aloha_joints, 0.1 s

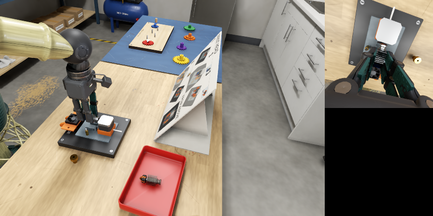R joints 137 11 58 102 135 67 56, 628 124 88, 0 0 -100, 22 -98 0, 21. Torso joints 422. Camera 1025 -255 573, -26 71 -65, 91 41 8
[2.385, 0.185, 1.020, 1.780, 2.352, 1.175, 0.974, 0.19, 0.422]

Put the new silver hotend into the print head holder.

[2.378, 0.182, 1.014, 1.787, 2.343, 1.160, 0.979, 0.10, 0.422]
